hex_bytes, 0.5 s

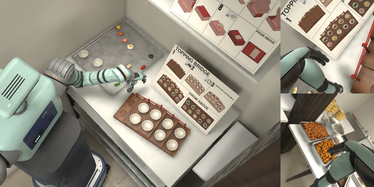R -175 1164 98, 0 100 0, 90 0 -43, 81, tips 13 -10 103, 18 89 104, 3 89 105. L 34 1339 768, 0 100 0, -83 0 -56, 61, tips 13 -3 105, 17 -76 106, 4 -76 105. Base. Camera 1448, 3 88 47, 100 -3 0

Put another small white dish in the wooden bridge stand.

8048018028008008000008008008008008008008008008003376F880A7FB80460D3D4800800800800800800800800800800800800
